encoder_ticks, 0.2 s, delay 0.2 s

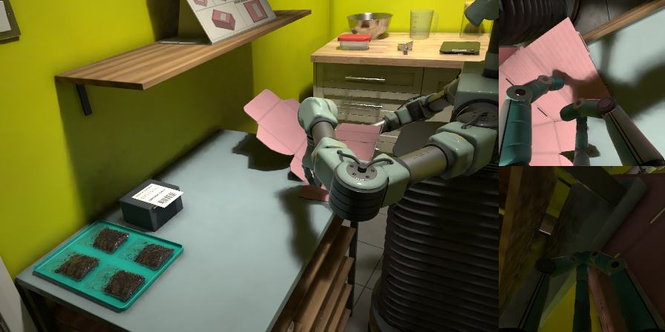R joints 40 45 -65 81 -29 75 43, 464 -106 756, 0 98 20, 0 -20 98, 0, tips 0 -5 146, 6 3 146, -4 3 147. L joints 90 64 -80 125 -113 107 122, 392 257 829, 2 -20 -98, -7 98 -20, 48, tips 0 -21 119, 31 -18 146, -34 -20 148. Torso joints 186. Base. Camera 87 1147 1413, 45 -75 -48, -88 -47 -8
2508,2564,1307,2969,1718,2899,2533,0,0,-5,146,6,3,146,-4,3,147,3074,2775,1143,3471,760,3260,3439,48,0,-21,119,31,-18,146,-34,-20,148,186,0,0,2048

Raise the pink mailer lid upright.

2536,2523,1324,2900,1679,2967,2445,49,0,24,123,-31,-18,109,33,-19,107,3059,2777,1140,3475,753,3246,3445,48,0,-21,116,31,-19,146,-34,-19,148,186,0,0,2048
